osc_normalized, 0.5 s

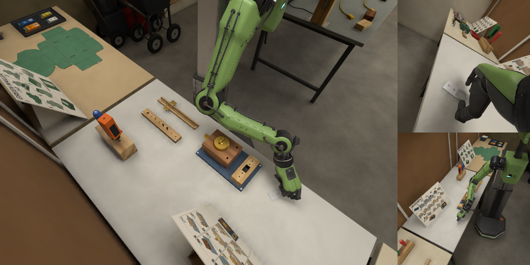R 425 -405 23, 3 -6 -100, 81 -58 6, 26, tips 16 18 106, 16 75 107, 6 44 74, -10 40 66. Base. Camera 263 -790 806, -28 47 -84, 85 52 1

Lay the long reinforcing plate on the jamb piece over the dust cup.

[0.022, -0.038, -0.049, 0.058, -0.018, -0.097, 0.46, 0.000, 0.000, 0.000, 0.000, 0.000, 0.000, 0.000, 0.000, 0.000, 0.000, 0.000, 0.000, 0.000, 0.000, 0.000]
